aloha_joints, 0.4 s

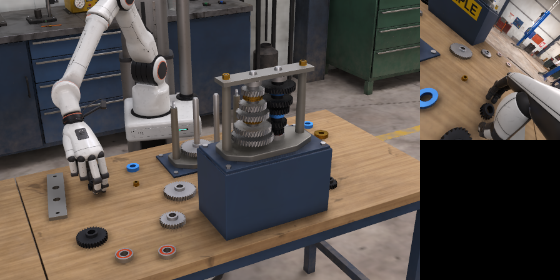R joints 34 22 110 43 43 -106, 593 -214 821, 0 0 -100, 94 34 0, 63, tips 21 24 176, 34 108 178, 9 108 178, -14 57 94, -31 56 85. Torso joints 425. Base. Camera 2159 -73 1676, -90 13 -43, 16 99 -2
[0.592, 0.381, 1.924, 0.746, 0.747, -1.856, 0.46, 0.021, 0.024, 0.176, 0.034, 0.108, 0.178, 0.009, 0.108, 0.178, -0.014, 0.057, 0.094, -0.031, 0.056, 0.085, 0.425, 0.000, 0.000, 0.000]

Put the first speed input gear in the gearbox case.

[0.592, 0.381, 1.924, 0.746, 0.747, -1.856, 0.27, 0.021, 0.037, 0.176, 0.034, 0.094, 0.178, 0.009, 0.094, 0.178, -0.014, 0.057, 0.094, -0.030, 0.056, 0.085, 0.425, 0.000, 0.000, 0.000]
